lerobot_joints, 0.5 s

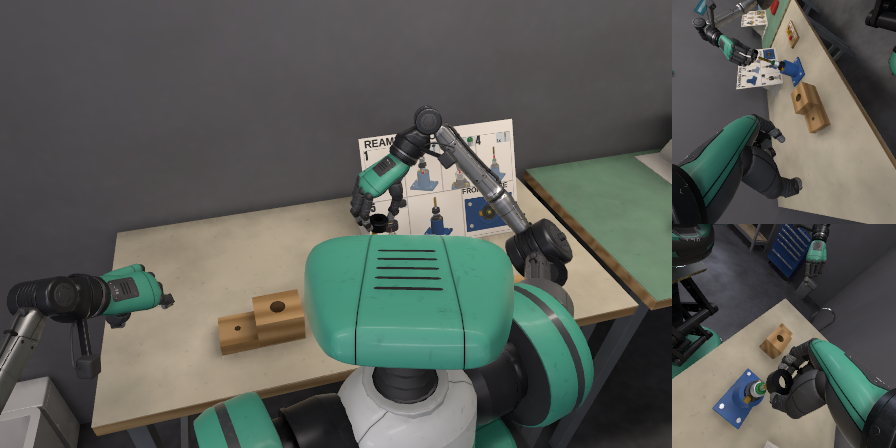R joints 75 51 -33 100 108 -103 -37, 446 -203 243, -1 -2 -100, 4 100 -2, 34, tips 15 22 124, 21 71 126, 4 71 126, -12 64 122, -28 66 109. L joints 47 101 -21 125 125 -57 -67, 426 271 229, 49 4 -87, -9 100 -1, 41, tips 16 -9 125, 15 -84 126, 7 -44 74, -9 -40 66, -21 -39 60. Torso joints 231. Base. Camera -217 224 879, 69 -34 -64, -45 -89 0
{"right_j1.pos": 74.7, "right_j2.pos": 51.2, "right_j3.pos": -32.7, "right_j4.pos": 100.1, "right_j5.pos": 107.8, "right_j6.pos": -103.5, "right_j7.pos": -36.6, "right_grip.pos": 35, "right_thumb_x.pos": 15.0, "right_thumb_y.pos": 21.8, "right_thumb_z.pos": 124.4, "right_index_x.pos": 21.2, "right_index_y.pos": 70.8, "right_index_z.pos": 125.6, "right_middle_x.pos": 3.9, "right_middle_y.pos": 70.7, "right_middle_z.pos": 125.9, "right_ring_x.pos": -12.1, "right_ring_y.pos": 63.7, "right_ring_z.pos": 121.8, "right_little_x.pos": -27.7, "right_little_y.pos": 66.0, "right_little_z.pos": 109.4, "left_j1.pos": 46.6, "left_j2.pos": 100.7, "left_j3.pos": -20.6, "left_j4.pos": 124.8, "left_j5.pos": 125.4, "left_j6.pos": -57.3, "left_j7.pos": -67.3, "left_grip.pos": 42, "left_thumb_x.pos": 15.5, "left_thumb_y.pos": -8.6, "left_thumb_z.pos": 124.6, "left_index_x.pos": 15.4, "left_index_y.pos": -84.4, "left_index_z.pos": 125.8, "left_middle_x.pos": 6.6, "left_middle_y.pos": -43.9, "left_middle_z.pos": 74.5, "left_ring_x.pos": -9.5, "left_ring_y.pos": -39.9, "left_ring_z.pos": 66.2, "left_little_x.pos": -20.9, "left_little_y.pos": -39.2, "left_little_z.pos": 59.7, "t1.pos": 230.9, "forward.pos": 0.0, "left.pos": 0.0, "turn_left.pos": 0.0}

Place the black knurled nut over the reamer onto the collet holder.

{"right_j1.pos": 69.1, "right_j2.pos": 53.4, "right_j3.pos": -32.2, "right_j4.pos": 104.6, "right_j5.pos": 105.3, "right_j6.pos": -98.4, "right_j7.pos": -39.0, "right_grip.pos": 20, "right_thumb_x.pos": 17.0, "right_thumb_y.pos": 42.3, "right_thumb_z.pos": 119.5, "right_index_x.pos": 20.4, "right_index_y.pos": 57.4, "right_index_z.pos": 122.5, "right_middle_x.pos": 4.0, "right_middle_y.pos": 62.3, "right_middle_z.pos": 123.7, "right_ring_x.pos": -12.1, "right_ring_y.pos": 63.6, "right_ring_z.pos": 121.8, "right_little_x.pos": -27.6, "right_little_y.pos": 66.2, "right_little_z.pos": 109.4, "left_j1.pos": 46.6, "left_j2.pos": 100.7, "left_j3.pos": -20.5, "left_j4.pos": 124.8, "left_j5.pos": 125.4, "left_j6.pos": -57.3, "left_j7.pos": -67.3, "left_grip.pos": 42, "left_thumb_x.pos": 15.5, "left_thumb_y.pos": -8.3, "left_thumb_z.pos": 124.6, "left_index_x.pos": 15.4, "left_index_y.pos": -84.6, "left_index_z.pos": 125.8, "left_middle_x.pos": 6.6, "left_middle_y.pos": -44.0, "left_middle_z.pos": 74.6, "left_ring_x.pos": -9.5, "left_ring_y.pos": -39.9, "left_ring_z.pos": 66.2, "left_little_x.pos": -21.2, "left_little_y.pos": -39.1, "left_little_z.pos": 59.6, "t1.pos": 230.9, "forward.pos": 0.0, "left.pos": 0.0, "turn_left.pos": 0.0}
